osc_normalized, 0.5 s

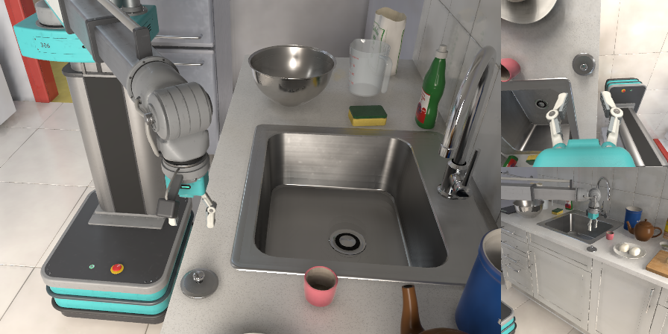R 775 520 1059, 0 0 -100, 0 -100 0, 47. Camera 1299 672 1537, -81 -9 -57, -10 99 -1

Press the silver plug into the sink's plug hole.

[0.003, 0.000, -0.313, 0.000, 0.000, 0.000, -0.33]
